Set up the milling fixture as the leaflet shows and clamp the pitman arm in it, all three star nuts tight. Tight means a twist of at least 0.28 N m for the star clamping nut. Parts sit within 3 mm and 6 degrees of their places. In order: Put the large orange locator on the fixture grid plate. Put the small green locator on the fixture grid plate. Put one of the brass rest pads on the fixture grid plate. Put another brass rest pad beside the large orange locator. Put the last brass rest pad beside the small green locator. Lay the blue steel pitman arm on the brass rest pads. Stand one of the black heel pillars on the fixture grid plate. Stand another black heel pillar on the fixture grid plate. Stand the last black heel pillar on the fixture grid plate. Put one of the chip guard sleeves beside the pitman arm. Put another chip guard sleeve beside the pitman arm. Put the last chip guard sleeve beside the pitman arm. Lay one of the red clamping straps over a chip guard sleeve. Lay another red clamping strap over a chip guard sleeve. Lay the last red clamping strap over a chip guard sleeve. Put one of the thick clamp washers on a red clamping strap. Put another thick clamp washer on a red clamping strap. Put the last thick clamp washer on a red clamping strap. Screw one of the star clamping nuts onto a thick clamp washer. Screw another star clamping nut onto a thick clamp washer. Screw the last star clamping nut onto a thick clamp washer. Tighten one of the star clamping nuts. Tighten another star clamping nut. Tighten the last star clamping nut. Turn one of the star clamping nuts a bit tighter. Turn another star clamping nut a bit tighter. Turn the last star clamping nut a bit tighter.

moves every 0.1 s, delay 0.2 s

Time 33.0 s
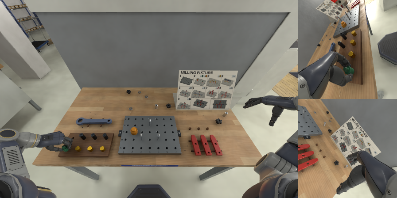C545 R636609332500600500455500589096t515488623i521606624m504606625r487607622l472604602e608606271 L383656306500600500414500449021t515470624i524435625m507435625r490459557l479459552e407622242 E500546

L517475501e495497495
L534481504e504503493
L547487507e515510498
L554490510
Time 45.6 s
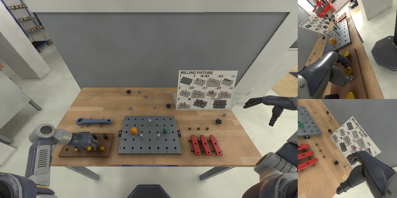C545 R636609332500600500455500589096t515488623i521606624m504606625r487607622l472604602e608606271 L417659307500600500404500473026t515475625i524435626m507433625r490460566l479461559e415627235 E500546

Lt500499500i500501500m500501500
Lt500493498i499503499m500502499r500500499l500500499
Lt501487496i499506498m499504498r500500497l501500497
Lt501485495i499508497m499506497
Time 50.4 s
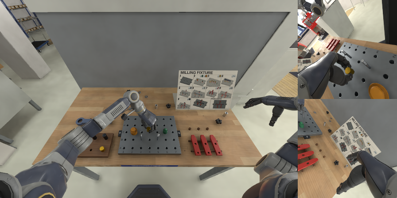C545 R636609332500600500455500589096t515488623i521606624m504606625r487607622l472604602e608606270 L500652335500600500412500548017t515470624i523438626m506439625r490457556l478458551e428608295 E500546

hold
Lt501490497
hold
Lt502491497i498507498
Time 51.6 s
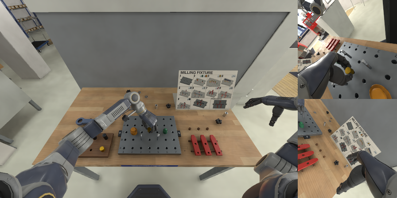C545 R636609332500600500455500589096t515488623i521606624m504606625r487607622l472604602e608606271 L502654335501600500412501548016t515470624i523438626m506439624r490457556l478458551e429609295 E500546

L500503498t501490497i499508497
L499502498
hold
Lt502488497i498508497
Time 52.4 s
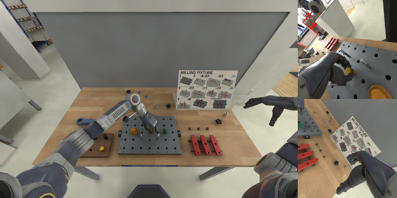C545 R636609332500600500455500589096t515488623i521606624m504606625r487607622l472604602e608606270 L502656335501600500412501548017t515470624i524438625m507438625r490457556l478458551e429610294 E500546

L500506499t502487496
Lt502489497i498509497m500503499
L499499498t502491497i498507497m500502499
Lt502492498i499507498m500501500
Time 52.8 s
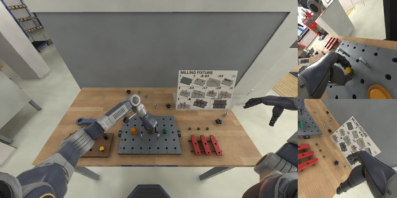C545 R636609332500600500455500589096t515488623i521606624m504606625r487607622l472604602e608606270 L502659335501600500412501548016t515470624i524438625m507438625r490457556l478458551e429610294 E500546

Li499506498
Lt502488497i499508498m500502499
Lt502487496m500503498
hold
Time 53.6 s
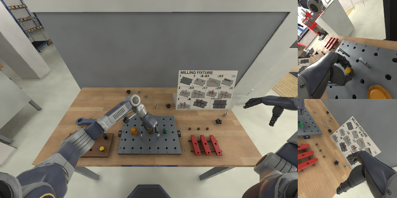C545 R636609332500600500455500589096t515488623i521606624m504606625r487607622l472604602e608606270 L502658335501600500412501548017t515470624i524438626m507438624r490457556l478458551e429610294 E500546

L499498499t500503500i500497500m500496500
L499498499t500504500i500496500m500496500
L499496499t500508500i500491500m500492500r500502504l500502504
L498486500t500505500i500493500l500501503
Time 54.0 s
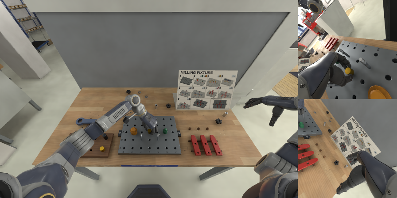C545 R636609332500600500455500589096t515488623i521606624m504606625r487607622l472604602e608606271 L502658334501600500412501548023t515473624i524435626m507435625r490457556l478458551e429610294 E500546

L498475501500499500500r500502507l501502506
L495464499500494500500m500499501r500500504
L488459497500488500500r500500504l500500503
L474464494500484500500r500500502l500500502
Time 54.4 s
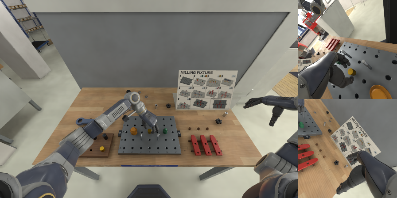C545 R636609332500600500455500589096t515488623i521606624m504606625r487607622l472604602e608606270 L502650335501600500412500547036t515479624i524428626m507428625r490459562l478460556e427608295 E500546

L461474491499483500500r500500502l500500502
L453488488499483500500e469511469
L449498485500484500500r500501501
L448502484500484500500r500501501
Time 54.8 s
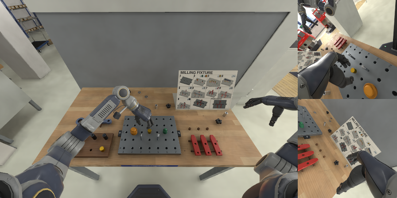C545 R636609332500600500455500589096t515488623i521606624m504606625r487607622l472604602e608606271 L489636332501600500403501525036t515479624i524428626m507428626r490459565l478460559e415612285 E500546

L450504484499483500500
L450506485499483501500
L448507486499484501500
L448507485500484501500e498510458
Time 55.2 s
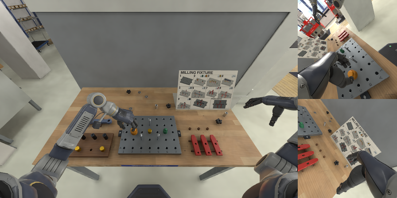C545 R636609332500600500455500589096t515488623i521606624m504606625r487607622l472604602e608606271 L467638325501600501400501499036t515479624i524428626m507428626r490460566l478460559e409620264 E500546

L448507485500484501500
L448506487499484500500
L449505489499484500500
L449506487500483501500
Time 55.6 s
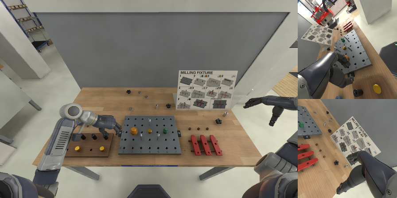C545 R636609332500600500455500589096t515488623i521606624m504606625r487607622l472604602e608606271 L445641319500600501403501474036t515479624i524428626m507428626r490460566l478460559e411624247 E500546

L449506485500483501500
L449505485499484500500e502501481
L450504486499484500500e498498484
L452505488500484501500e498498487
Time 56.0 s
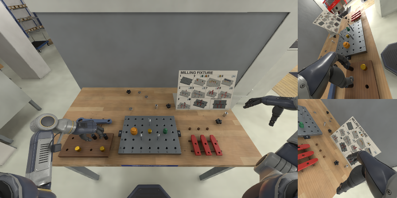C545 R636609332500600500455500589096t515488623i521606624m504606625r487607622l472604602e608606271 L423643313501600501413501450036t515479624i524428626m507428626r490460566l478460559e414626237 E500546

L457506489500486501500
L468512490500489501500
L480517492500493501500
L491512495500497500500
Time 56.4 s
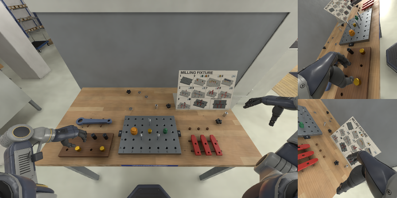C545 R636609332500600500455500589096t515488623i521606624m504606625r487607622l472604602e608606271 L403646308500600500427500432036t515479624i524428626m507428626r490460566l478460559e415626232 E500546

L497504498
hold
hold
hold
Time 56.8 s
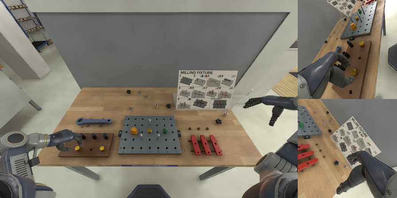C545 R636609332500600500455500589096t515488623i521606624m504606625r487607622l472604602e608606271 L399650307500600500430500429036t515479624i524428626m507428626r490460566l478460559e416627231 E500546

L501506498
L502512497499499500500e511506502
L502515498e516508506
L501515499e516507507
L500513498e513505505
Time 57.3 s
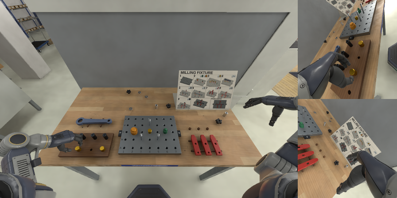C545 R636609332500600500455500589096t515488623i521606624m504606625r487607622l472604602e608606271 L400653306500600499430500428036t515479624i524428626m507428626r490460566l478460559e420629233 E500546

L499510498e509504504
L499505499
hold
L500500499
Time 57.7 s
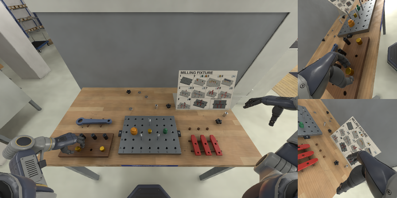C545 R636609332500600500455500589096t515488623i521606624m504606625r487607622l472604602e608606271 L400659306500600499430500428036t515479624i524428626m507428626r490460566l478460559e424631234 E500546

hold
Lt500496500i500505500m500505500
Lt500489500i500511500m500506500
Li500506500m500506500
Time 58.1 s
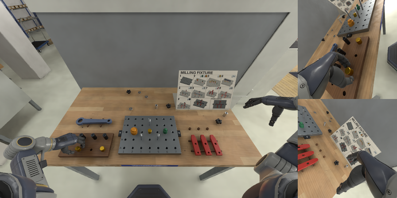C545 R636609332500600500455500589096t515488623i521606624m504606625r487607622l472604602e608606271 L400659306500600499430499428034t515478624i524429626m507429626r490460566l478460559e425631234 E500546

Lt500496500i500506500m500506500
Li500502500m500501500
Lt501495498i499505499m499503498r500500499
Lt501487496i499507498m499505497r500500497l501500498
Lt501486496
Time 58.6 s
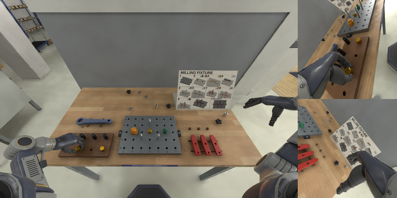C545 R636609332500600500455500589096t515488623i521606624m504606625r487607622l472604602e608606271 L400659306500600499430500428020t515471624i524437626m507435626r490460566l478460559e425631234 E500546

Lm500505498r500500497l501499497
Lt501487496i498508497m500507498r500500497
Lt502486496l500500498
Lr500500497l500500498
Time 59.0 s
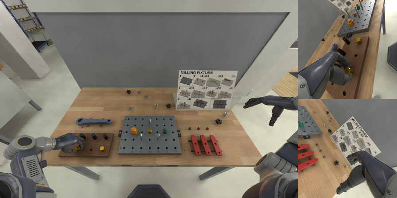C545 R636609332500600500455500589096t515488623i521606624m504606625r487607622l472604602e608606271 L400659306500600499430499428017t515469624i524438625m506436625r490460562l479460556e425631234 E500546

hold
L499499499r500499497l500499498
L499495498
L500490498l500499498
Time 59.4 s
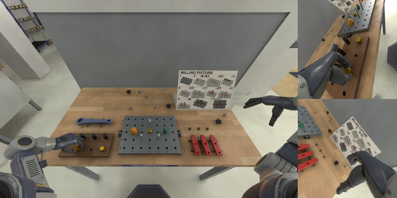C545 R636609332500600500455500589096t515488623i521606624m504606625r487607622l472604602e608606271 L400659306500600499430500428016t515469624i523439625m506436625r490460559l479460554e424631234 E500546

L500485499t501486496r499499498l500499498
L501482501
L504477501500499500500t502485495m500507497r500499499
L509474502r500498499
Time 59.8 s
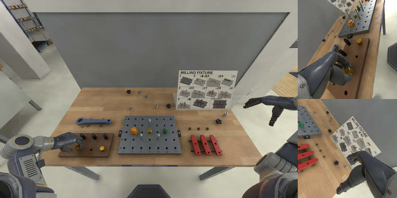C545 R636609332500600500455500589096t515488623i521606624m504606625r487607622l472604602e608606271 L400654306500600499430499428016t514469624i523439625m506436625r490459557l478458552e422630235 E500546

L524478506500498500500
L540485510500496500500
L549492513501496500500e522509503
L553496514501496500500e524508503
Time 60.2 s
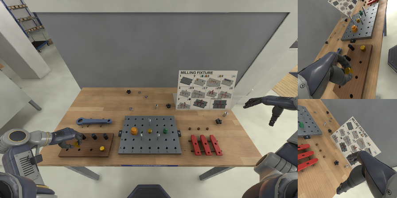C545 R636609332500600500455500589096t515488623i521606624m504606625r487607622l472604602e608606271 L408645308500600499432499426016t515469624i523439625m506436625r490457556l478458551e425631237 E500546

L552498514500496500500
L550499516500496500500
L550498516500496499500
L552496515501496499500
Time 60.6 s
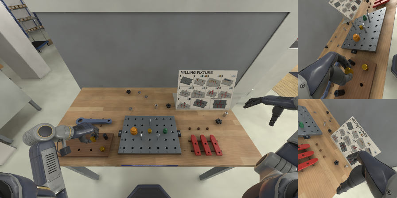C545 R636609332500600500455500589096t515488623i521606624m504606625r487607622l472604602e608606271 L430643315499600499437499422016t515468624i524439625m506436625r490457556l478458551e434634238 E500546

L552496514501496500500
L551495513500496500500
L551495513501496500500e484496516
L551496514501496499500
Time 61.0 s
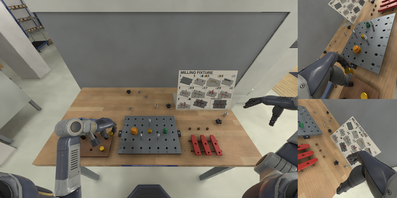C545 R636609332500600500455500589096t515488623i521606624m504606625r487607622l472604602e608606271 L453642323499600499442499419016t515468624i524439625m506436625r490457556l478458551e435634242 E500546

L551497514500496499500
L550498513500496499500
L544508512501496500500
L535518509501496500500t501485496i499508498
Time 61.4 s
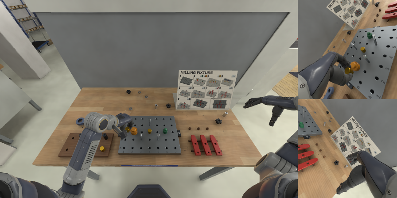C545 R636609332500600500455500589096t515488623i521606624m504606625r487607622l472604602e608606271 L476641329499600499447499415016t515468624i523439625m506436625r490457556l478458551e428631256 E500546

L521525505501497499500
L509526502501498499500
L501517500
Lt501486496i499507498m500507498
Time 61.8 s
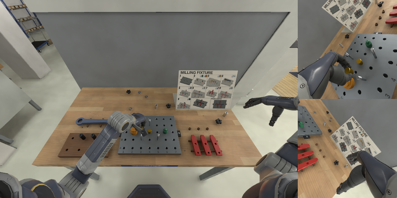C545 R636609332500600500455500589096t515488623i521606624m504606625r487607622l472604602e607606271 L490649333500600500451499413016t514468624i524439625m506436625r490457556l478458551e431632256 E500546

L498500499t501488496m500506498
Li499506498
Lt501490497i499505498m500506498
Lm500505498
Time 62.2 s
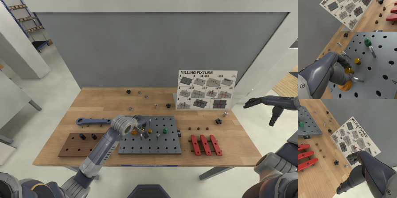C545 R636609332500600500455500589096t515488623i521606624m504606625r487607622l472604602e608606271 L490652333500600500451500413016t514468624i524439625m506436625r490457556l478458551e432632255 E500546

Lm500506498
Lt501488496i498506498
Lt502487496m499507497
Li498507498
